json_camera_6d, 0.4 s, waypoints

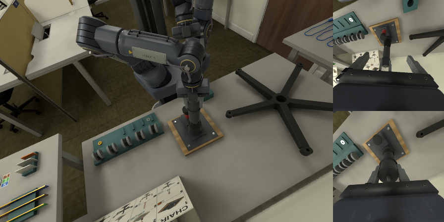R 110 -25 611, 18 57 80, 98 -2 -21, 45. L 95 -237 660, 17 91 38, 98 -13 -12, 110. Base. Camera 1426, -18 -57 -80
{"right": {"position": [0.110, -0.025, 0.611], "rotation": [0.104, -0.823, 0.559, 0.978, -0.018, -0.208], "gripper": 0.045}, "left": {"position": [0.095, -0.237, 0.660], "rotation": [0.064, -0.391, 0.918, 0.984, -0.129, -0.123], "gripper": 0.110}, "base": [0.000, 0.000, 0.000]}

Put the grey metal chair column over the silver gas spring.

{"right": {"position": [0.111, -0.024, 0.612], "rotation": [0.103, -0.824, 0.558, 0.978, -0.018, -0.208], "gripper": 0.062}, "left": {"position": [0.096, -0.236, 0.660], "rotation": [0.064, -0.392, 0.918, 0.984, -0.129, -0.123], "gripper": 0.109}, "base": [0.000, 0.000, 0.000]}
